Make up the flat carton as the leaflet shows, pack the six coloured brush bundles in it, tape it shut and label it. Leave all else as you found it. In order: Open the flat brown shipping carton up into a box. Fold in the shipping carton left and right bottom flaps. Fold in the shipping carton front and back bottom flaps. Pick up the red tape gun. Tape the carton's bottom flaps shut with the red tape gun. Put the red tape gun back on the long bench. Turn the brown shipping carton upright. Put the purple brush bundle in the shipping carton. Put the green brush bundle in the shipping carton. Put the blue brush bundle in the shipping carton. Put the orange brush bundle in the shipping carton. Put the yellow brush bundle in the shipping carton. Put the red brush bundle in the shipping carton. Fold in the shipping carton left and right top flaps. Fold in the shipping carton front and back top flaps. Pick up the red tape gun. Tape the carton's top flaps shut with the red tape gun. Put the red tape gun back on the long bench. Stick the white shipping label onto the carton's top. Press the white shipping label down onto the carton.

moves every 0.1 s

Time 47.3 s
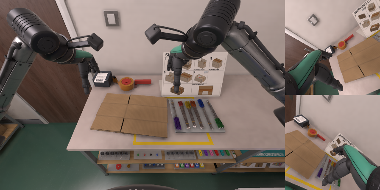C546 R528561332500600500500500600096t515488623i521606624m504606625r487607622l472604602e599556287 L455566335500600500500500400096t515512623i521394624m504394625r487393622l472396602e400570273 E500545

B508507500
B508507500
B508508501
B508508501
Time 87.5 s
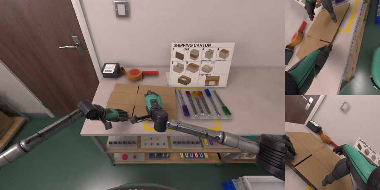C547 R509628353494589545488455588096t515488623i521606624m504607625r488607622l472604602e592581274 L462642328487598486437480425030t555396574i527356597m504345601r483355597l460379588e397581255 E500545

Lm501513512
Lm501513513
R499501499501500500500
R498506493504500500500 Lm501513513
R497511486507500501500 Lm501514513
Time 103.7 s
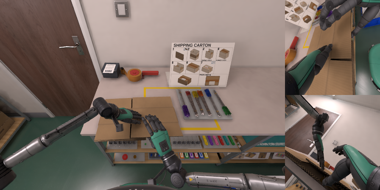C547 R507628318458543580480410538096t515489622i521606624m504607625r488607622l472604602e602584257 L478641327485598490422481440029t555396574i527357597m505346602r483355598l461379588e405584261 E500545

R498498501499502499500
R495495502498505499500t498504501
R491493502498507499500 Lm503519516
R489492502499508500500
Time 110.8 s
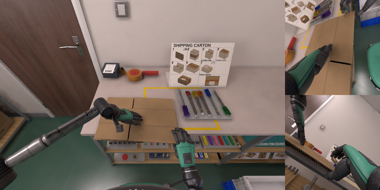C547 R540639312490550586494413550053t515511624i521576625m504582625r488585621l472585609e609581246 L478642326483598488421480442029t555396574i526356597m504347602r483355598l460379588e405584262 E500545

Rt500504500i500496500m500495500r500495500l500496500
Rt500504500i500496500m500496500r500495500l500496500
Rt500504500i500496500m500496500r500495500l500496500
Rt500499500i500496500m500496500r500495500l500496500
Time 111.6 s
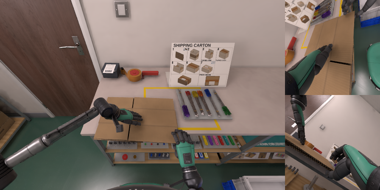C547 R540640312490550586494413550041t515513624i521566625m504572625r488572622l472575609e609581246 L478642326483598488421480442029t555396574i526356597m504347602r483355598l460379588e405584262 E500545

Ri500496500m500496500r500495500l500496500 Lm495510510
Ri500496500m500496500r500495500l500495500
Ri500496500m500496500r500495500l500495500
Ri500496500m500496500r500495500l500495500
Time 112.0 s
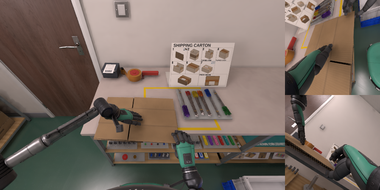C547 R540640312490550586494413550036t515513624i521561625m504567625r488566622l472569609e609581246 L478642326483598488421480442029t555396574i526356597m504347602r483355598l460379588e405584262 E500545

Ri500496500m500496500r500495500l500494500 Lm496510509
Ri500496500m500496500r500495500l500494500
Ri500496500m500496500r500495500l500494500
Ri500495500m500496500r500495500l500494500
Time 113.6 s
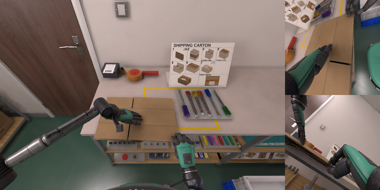C547 R540640312490550586494413550006t515527623i520547624m504549623r488548622l472550610e609581246 L478642326483598488421480442029t555396574i526356597m503347602r483355598l460379588e405584262 E500545

Rt504537484 Lm498510511
Rt505539482i498476486m500490496r501494497
Lm499510511
Ri497476486m500489495 Lm499508509
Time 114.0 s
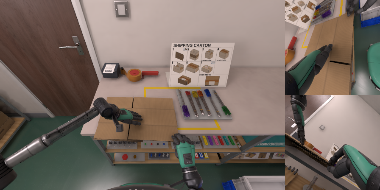C547 R540640312490549586494413549004t516528623i521547624m507548624r488546621l473549610e609582246 L478641326483598488421480442029t555396574i526356597m503347602r483355598l460379588e405584262 E500545

Rt504539482r501496498 Lm499509509
hold
Lm499510510
Lm499508509
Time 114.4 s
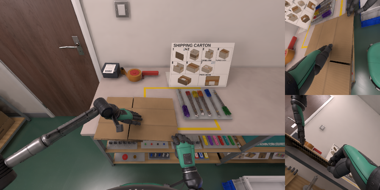C547 R540640312490549587493413548004t515528623i521546624m503547624r488546621l473549610e609582246 L478642326483598488421480442029t555396574i526356597m504346602r483355598l460379588e405584262 E500545

hold
hold
L497498499m500510510
L497490499m500509509
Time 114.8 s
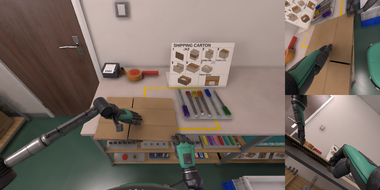C547 R540640312490549587493413548003t515528623i521546624m503547624r488545621l473549610e609582246 L478640326483598487422479442028t555396574i526356597m504349605r483355598l460379588e405584262 E500545

R500500502 L498484500m500509508
R500499502 L499483498498499502500m500507505
R500498504m502489493r500498499 L501488487501496499500m500499498
R500498506 L501496474504492496500m501492492
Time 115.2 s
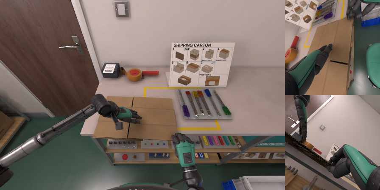C547 R540639313490549586494413549003t516529623i521547624m504547624r488545621l473549610e609581246 L478635322483598487424479438025t555396574i526356597m504355610r483355598l460379588e404583261 E500545

R501498507 L500502465506490494500m501491491
R501499508 L499503462507489492500r500500499
R501499509 L500504460508489492500m500497497l500501500
R500498509 L501505459507489493500r500500499
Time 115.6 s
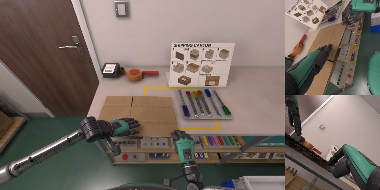C547 R541639317490549586494413549003t516529623i521547624m505547624r487545621l473549610e609581247 L478636307495600496433494426029t555396574i526356597m504347602r483355597l461380589e395582246 E500545

R500498508 L504509463507489494500
R500499508 L508512468508488494500l499496495
R501500508 L511515471508487495500r500500501
R501500507 L513516472508486496500
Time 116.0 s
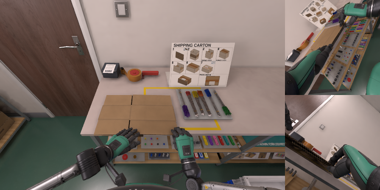C547 R541638320490549586494413549003t516529623i521547624m505547624r487546621l473549610e609581248 L482641294504600507448508415029t555396574i526356597m504347602r482355597l460380589e394583229 E500545

R501500506m500488492r501497498 L514517472508486496500
R501500506 L513517473508486496500
R501500505 L513517479507487496500
R501500504 L512518487507489497500e526509469
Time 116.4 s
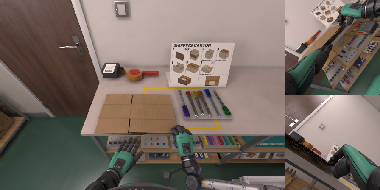C547 R541638322489549586494413549003t516529623i521547624m504547624r488545621l473549610e609581249 L488648285507598518467520408029t555396574i526356597m504347602r483355598l460380588e404587210 E500545

L510518497507491498500
L509517504507494499500
L505511505504497499500
hold
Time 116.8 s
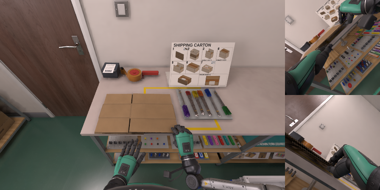C547 R541638322489549586494413549003t516529623i521547624m504547624r488545621l473549610e609581249 L491654285508596526474527407029t555396574i526356597m504347602r483355598l460380588e412591204 E500545

hold
hold
hold
L504498506500496500500
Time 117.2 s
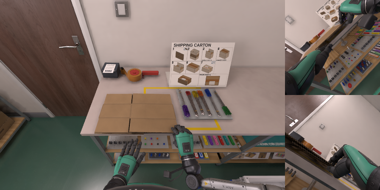C547 R541638322490549586493413549003t516529623i521547624m504547624r488545621l473549610e609581249 L491654285507596526474527407029t555396574i526356597m504347602r483355598l460380588e412591204 E500545

L509497511500493500500
L511496513500493500500
Rt504538483i496476486m501487492r501498499 L510496513500494501500
L507498512500495501500
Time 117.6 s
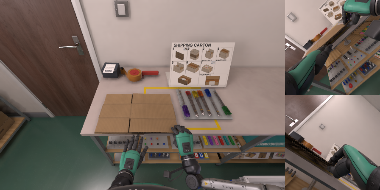C547 R541638322490549586494413549003t516529623i521546624m504547624r488546621l473549610e609581249 L495652291504596527484527405029t555396574i526356597m504347602r483355598l460380588e420595204 E500545

L503500511
L501501511
L501500512
L501500512500499499500
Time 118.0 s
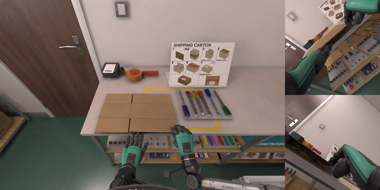C547 R541638322490549586494413549003t516529623i521547624m505547624r488546621l473549610e609581249 L495653296504596527485527405029t555396574i526356597m504347602r483355598l460380588e423597207 E500545

L501501511
L501503509500499500500
L501504506
Rm501487491r500499500 L500505503
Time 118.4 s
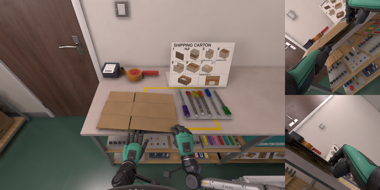C547 R541638323490549586494413549003t516529623i521547624m504547624r488545621l473549610e609581249 L496654299504596527486527405029t555396574i526356597m504347602r483355598l460380588e425598209 E500545

L500507501499500500500
L500508500
L500508500498500500500
hold
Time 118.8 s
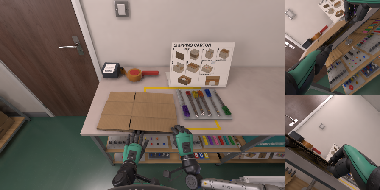C547 R541638323490549587493413549003t516529623i521547624m504547624r488545621l473549610e609581249 L496657299504596526486526405030t555396574i526356597m504345600r482354597l460380588e426599209 E500545

hold
L500502499m500502503r500501500
Li501501500
Ri496475485m501486490 Lm500503504
L500499500i501500500
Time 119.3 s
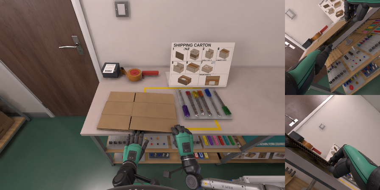C547 R541638323490549587493413549003t516528623i521546624m504547624r488545621l473549610e609581249 L496657299504596526486527405030t555396574i527356596m504345600r482355596l460380588e426599209 E500545

L500495500i500501501r500501501
L499493499497501501500i500500501r500500501
L499492499
L499494503
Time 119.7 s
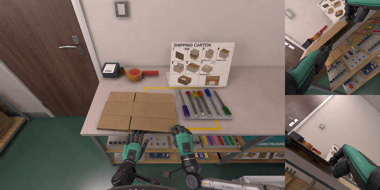C547 R541638322490549587494413549003t516528623i521546624m505547624r488545621l473549610e609581249 L495654299503597524485524404029t555396574i527356597m504347602r483355597l460379588e425598209 E500545

L499496506499500500500m500502502e498501508
L500498508498500500500m500500499
L501498509
L500501507m500498498
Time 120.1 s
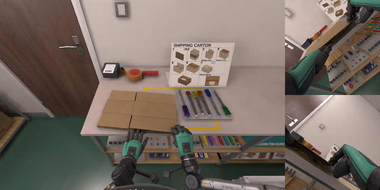C547 R541638323490549587494413549003t517529623i521547624m505546623r488545621l473549610e609581249 L495653301503597523485523404029t555396574i527356597m504348603r483355598l460379588e425599212 E500545

Rt501538482r500501500 L500503505499500500500m500499499l500498497
L500506502
L500507501499500500500
L500508500498500500500
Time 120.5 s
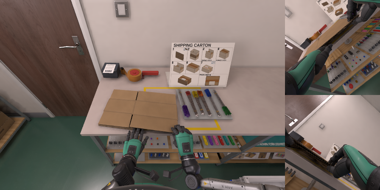C547 R541638323490549587494413549003t517528623i521546624m505546623r488546621l473549610e609581249 L495655303503597522485522404030t555396574i527356597m505346601r483355597l461380588e425600213 E500545

L500508500
L500507500i499502502r500500499
L500506500
Li500502502r500502502
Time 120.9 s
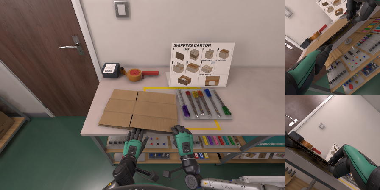C547 R541638323490549587494413549003t517528623i521546624m505546623r488546621l473549610e609581249 L496656303504597523485523404031t555396574i527355596m504344598r482354595l461380588e426600214 E500545

Li500502501m500503504r500501502
Rt500518495i499493497m500505502r499510504l499506500 Li500501501
Rt499500500i500508502m500510502r500512503l499507500 Li500502502m500504505r500502503
Rt501500500i500510503m500511503r500514504l496515503 Li500502502m500505506
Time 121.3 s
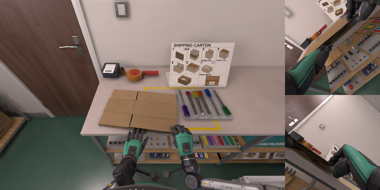C547 R541638323490549586494413549006t517528624i521549625m505550624r488553624l472553609e609581249 L496656303504597523485524404031t555396574i527355595m504343598r482353596l461380588e426600213 E500545

Rt500500499i500518504m500518507r500518504l497516503 Li500503503m500506507r500502502
R500500501t500501500i498519503m500518506r500518504l498516501 Lm500506507
Rt500501500i499517502m500516504r500519502l500517499 Li500501502m500506508r500502502
Ri500516501m500513501r499519501l501517498 Li500501502m500507508r500503503
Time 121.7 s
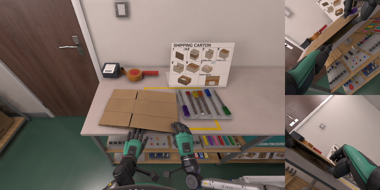C547 R541638323490550586494413550029t517526624i520569629m505571631r488575628l469572612e609581249 L496656303504597523485524404031t555396574i527356595m504344599r482354596l461380588e426600213 E500545

Ri502515500m500513500r499518499l502517497 Li500503503m500507508
Ri502516499m500513499r499516498l503517495 Li500503503m500506507r501503504
Ri502515498m500513499r499514497l503516494 Li500503503m500507508
Ri501512498m500514498r499514496l502513494 Li500503504
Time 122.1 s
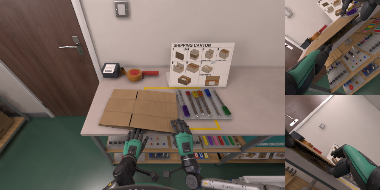C547 R541638323490550586494413550046t517526624i522588629m504587631r486596627l472595607e609581249 L496656303504597524485524404030t555396574i527357596m504345600r482355597l461379588e426600213 E500545

Rm500514498l500509496 Lm501508509
Rm500514497 Lm501508509r500502502
R500499501500499500500 Li500502503m501508509
R500495501500494500500l500501499 Lm500508508
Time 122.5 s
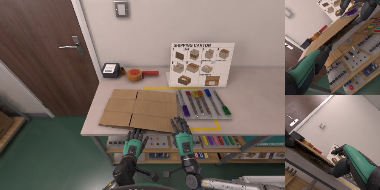C547 R541638323489550586493413550057t517526624i522592628m504604628r486605623l472604603e609581249 L496656303504597524485524404030t555396574i527357597m504345601r482355598l461379588e426600213 E500545

R499490502500488500500e513483506 Li500502501r500502502
R499488502499486500500 Li500505505m500509508
R499487502499487500500 Li500504504
R499487501500488501500 Li500502501m501509509r501502502
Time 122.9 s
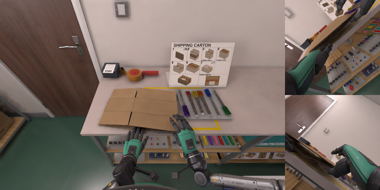C547 R540634323475551582485414548058t517525624i522592628m504605627r486605623l472601604e614573250 L496656303504597524485524404029t555396574i527357598m504346601r482356598l461379588e426600213 E500545

R498487501500488501500 Li500501501m501507508
R497487501500489500500
R496486502500491500500 Li500502502m501508509
R496487502500492500500 Li500501502m501509510
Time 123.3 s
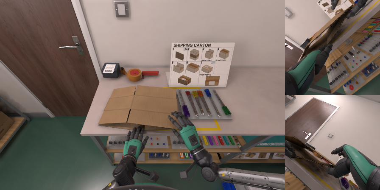C547 R539629323463550578478414545059t516525624i522592628m504605627r486605623l472601604e618568251 L496656303504597524485524404029t555396574i527357597m504346600r483355597l461379588e426600213 E500545

R495487502500493500500
R495488501500494500500 Lm500510510
R495488501500494500500 Li500502502
R496493501 Li499504503m500510511
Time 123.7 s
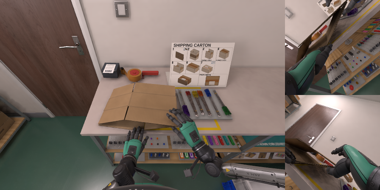C547 R536624323456551574473414543059t516525624i522593628m504605627r486605623l472601604e620564251 L496656303504597524485524404029t555396574i527357598m504346601r483356598l461379588e426600213 E500545

Li500503502
R500499500 Li500501500m501510511r500501502
Li500501501
R499498501 Li500502502r500501501
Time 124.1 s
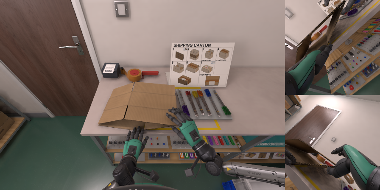C547 R536623323455551573473414543059t516525624i522593628m504605627r486605623l472601604e620563251 L496656303504597524485524404029t555396574i527357597m504346601r482355598l461379588e426600213 E500545

R496494504500499501500 Lr500501500
R492488506500498501500
R490486508500497500500 Lm500511510r500501501l500501500
R489487509 Lr500502502
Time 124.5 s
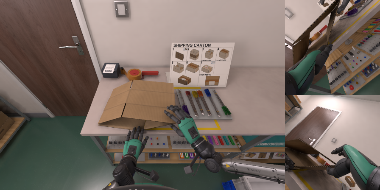C547 R533619325453550572472413542059t516524624i522593628m504605627r486606623l472601604e620563252 L496656303504597524486524404029t555396574i527358597m504346601r482356597l461379588e426600214 E500545

R488488509500498500500
R488488509 Lr500501502l499496495
R488488509500499500500 Lm501511510r500500501
R487489508500499500500 Lm501511511r500501502
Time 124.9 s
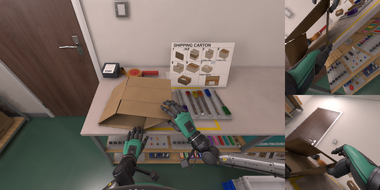C547 R529614328451550571471414541060t516524624i522593628m504605627r486606623l472602604e620562253 L496656304504597524486524404029t555396574i526358598m504346601r482355598l461380589e426600214 E500545

R486490508 Li500501502r500501501
R484491508
R484491508 Li501501502
R485493507 Li501500500r500501500
